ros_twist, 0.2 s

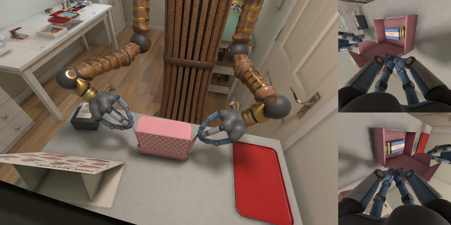R 559 -193 180, 4 71 -70, 64 52 56, 0, tips 0 -9 180, 8 2 179, -3 8 179, -11 -2 179. L 548 129 181, 9 -70 -70, -68 48 -56, 0, tips 0 7 179, 11 1 180, 1 -7 180, -10 -1 179. Base. Camera 948 48 751, -65 -11 -75, -20 98 3

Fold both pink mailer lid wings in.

right_twist: {linear: {x: 0.088, y: -0.145, z: -0.004}, angular: {x: 0.00, y: 0.00, z: 0.00}}
right_gripper: {position: 0.000}
right_thumb: {thumb_x: 0.000, thumb_y: 0.000, thumb_z: 0.000}
right_index: {index_x: 0.000, index_y: 0.000, index_z: 0.000}
right_middle: {middle_x: 0.000, middle_y: 0.000, middle_z: 0.000}
right_ring: {ring_x: 0.000, ring_y: 0.000, ring_z: 0.000}
left_twist: {linear: {x: 0.077, y: 0.152, z: -0.003}, angular: {x: 0.00, y: 0.00, z: 0.00}}
left_gripper: {position: 0.000}
left_thumb: {thumb_x: 0.000, thumb_y: 0.000, thumb_z: 0.000}
left_index: {index_x: 0.000, index_y: 0.000, index_z: 0.000}
left_middle: {middle_x: 0.000, middle_y: 0.000, middle_z: 0.000}
left_ring: {ring_x: 0.000, ring_y: 0.000, ring_z: 0.000}
cmd_vel: {linear: {x: 0.000, y: 0.000}, angular: {z: 0.00}}
